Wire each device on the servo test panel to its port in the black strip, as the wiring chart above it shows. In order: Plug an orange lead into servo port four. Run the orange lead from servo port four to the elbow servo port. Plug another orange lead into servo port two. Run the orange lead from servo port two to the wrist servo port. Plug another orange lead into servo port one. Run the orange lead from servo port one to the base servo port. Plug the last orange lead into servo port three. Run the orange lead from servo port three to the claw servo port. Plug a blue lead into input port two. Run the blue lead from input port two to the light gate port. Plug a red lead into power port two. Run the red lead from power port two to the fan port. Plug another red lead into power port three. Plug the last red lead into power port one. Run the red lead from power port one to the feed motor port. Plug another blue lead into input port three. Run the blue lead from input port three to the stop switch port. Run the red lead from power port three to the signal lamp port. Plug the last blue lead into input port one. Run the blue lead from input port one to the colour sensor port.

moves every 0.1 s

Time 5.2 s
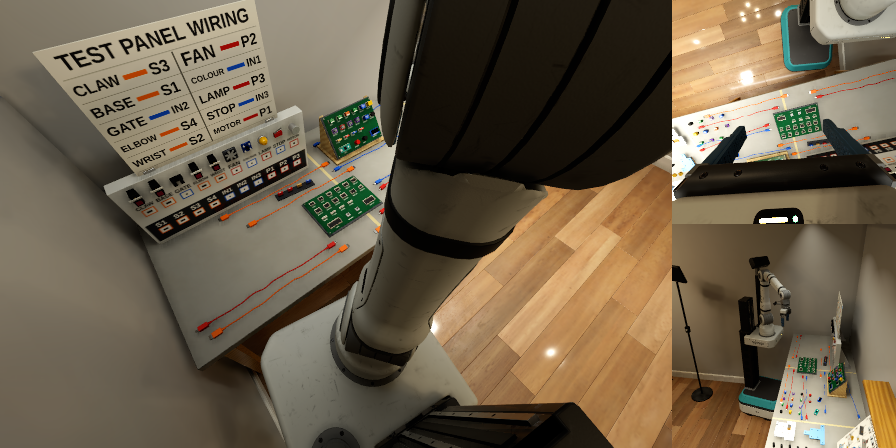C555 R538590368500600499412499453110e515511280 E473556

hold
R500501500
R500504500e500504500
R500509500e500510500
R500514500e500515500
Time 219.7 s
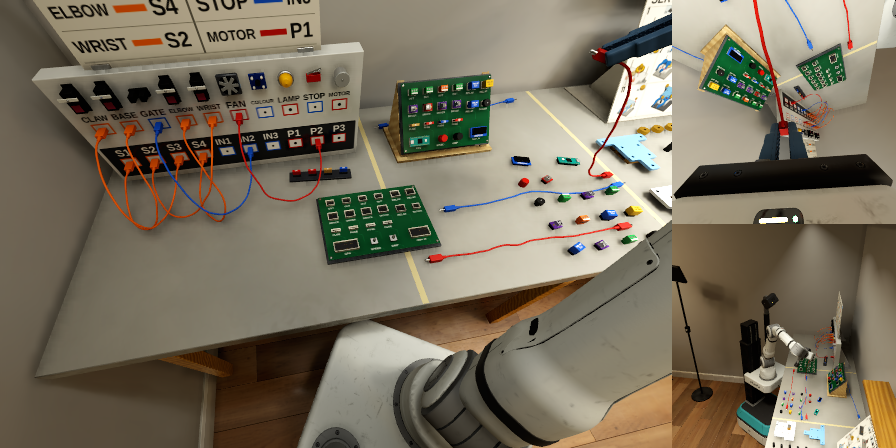C555 R599548361427563526465499406012e575520281 E521556

R540477517504519508500
R540480516505519507500
R540483515505519507500
R539484514505519507500
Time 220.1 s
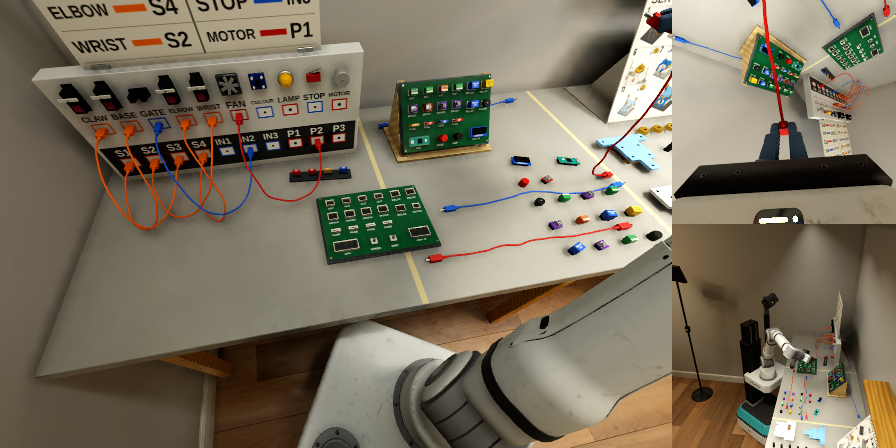C555 R616540368431553549442500419012e583524282 E521556

R540485514506519507500
R539484514506519506500
R539483514506519506500
R539481513507519505500
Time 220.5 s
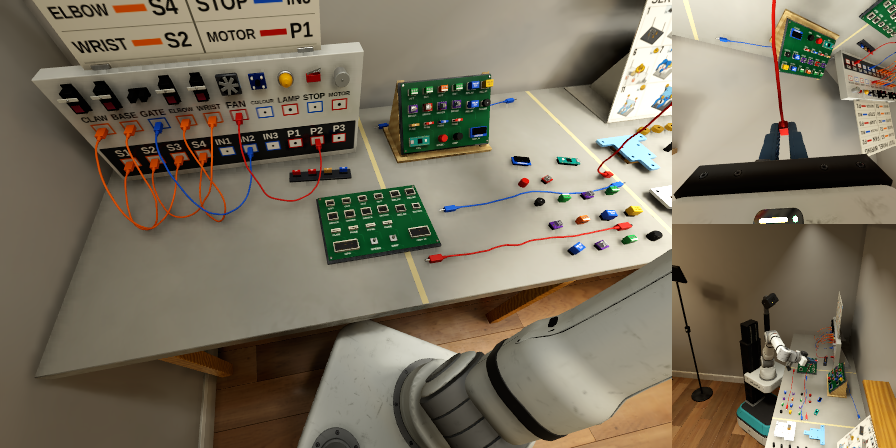C555 R632533373442543570423499437012e589526282 E521556

R540480513507519505500
R539477512508519504500
R538475512508519504500
R533474510507517503500
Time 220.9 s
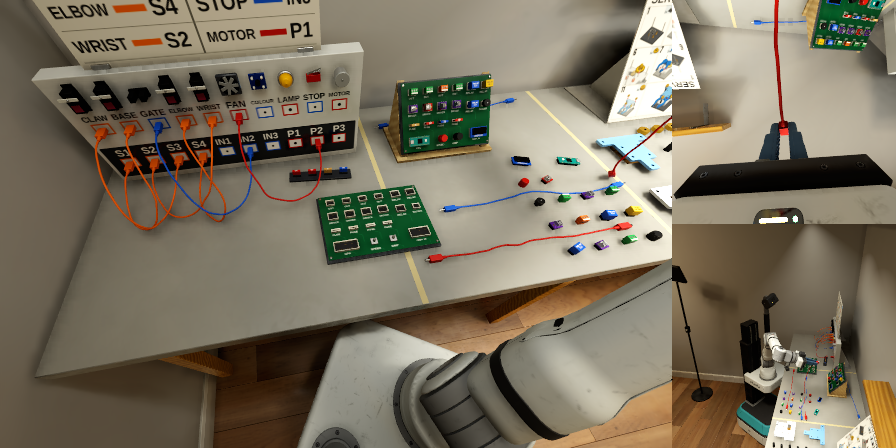C555 R646525378458533585410500456012e593528281 E521556

R528475508506514502500
R516484505504509501500
R506494502
hold
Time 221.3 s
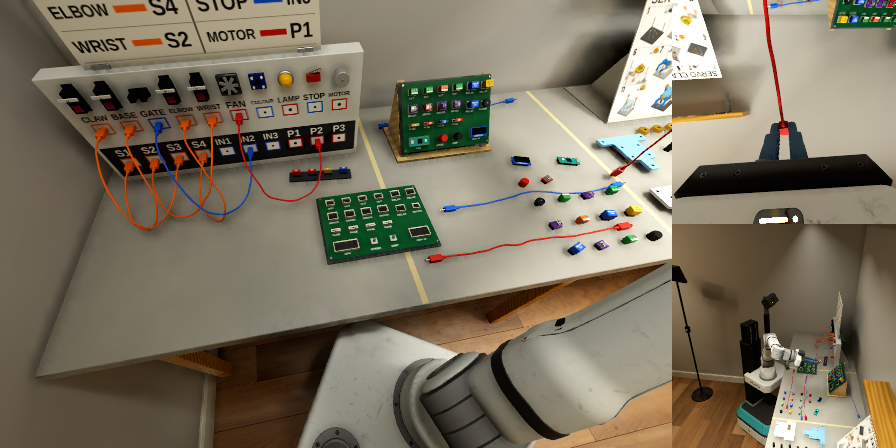C555 R653519380470528591405500469012e595529281 E521556

hold
hold
hold
R487480501499497499500
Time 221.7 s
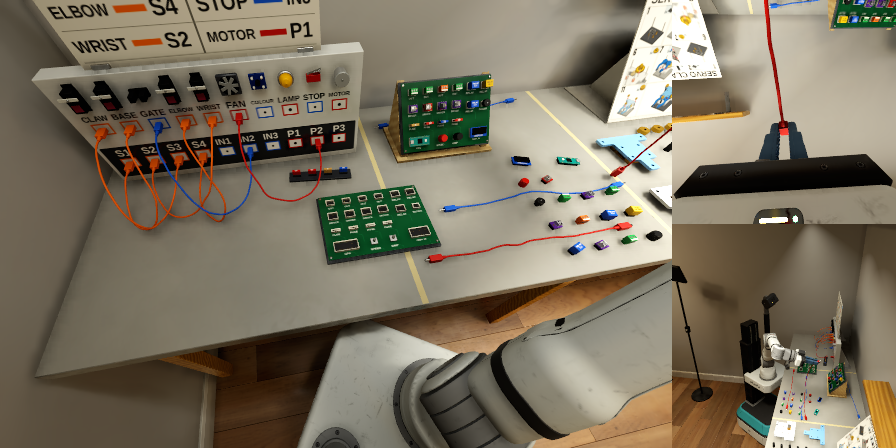C555 R653519380470528591405500469012e594529281 E521556

R473461502498495499500
R462456502496493498500
R460463502497493499500
R458472501497493499500
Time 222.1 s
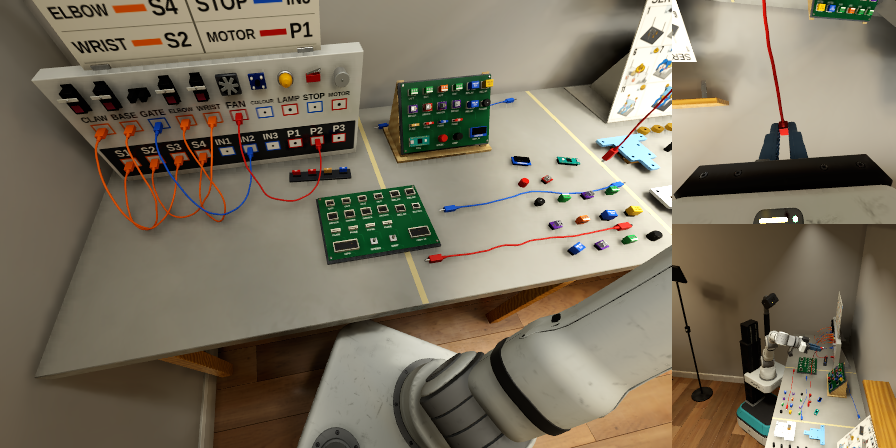C555 R638502381462533587408500460012e595531285 E521556

R453479500497492499500
R448487499496491498500
R445495501496490498500
R441499502496489498500
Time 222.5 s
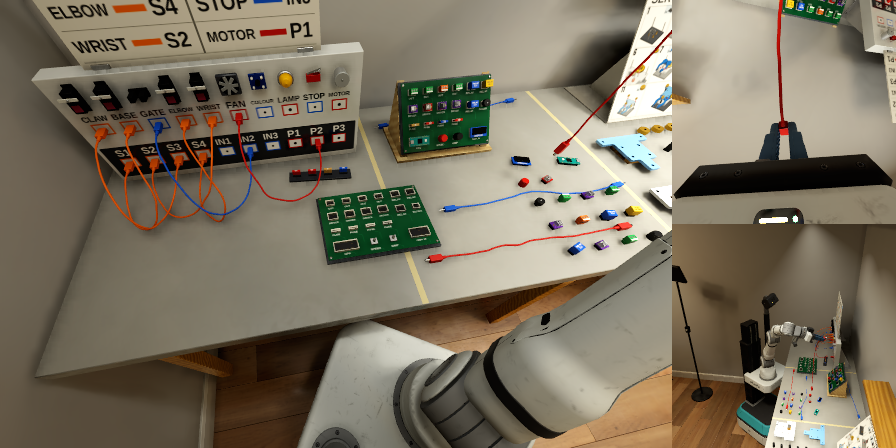C555 R617498381452538579414500448012e586526285 E521556

R442501504495488497500
R450503508494487496500
R460504511495487496500
R472510511496489497500
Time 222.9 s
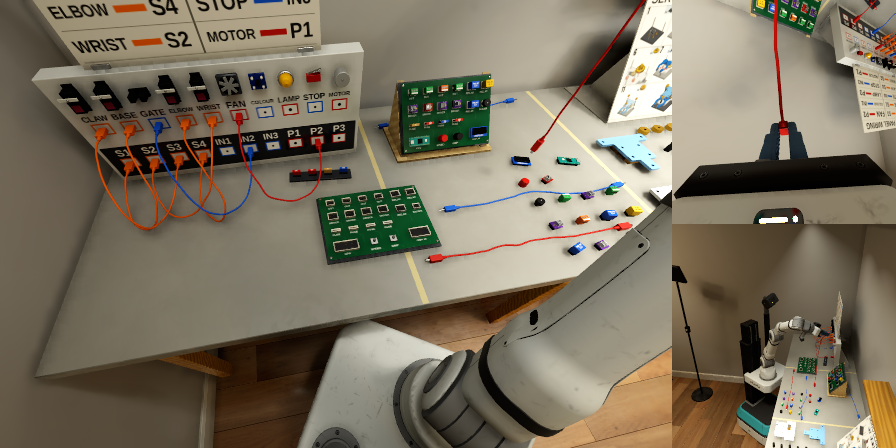C555 R597499385442546567425500434012e580525288 E521556

R480515509497490497500
R484522507497492497500
R485530507497493497500
R481539506497493498500
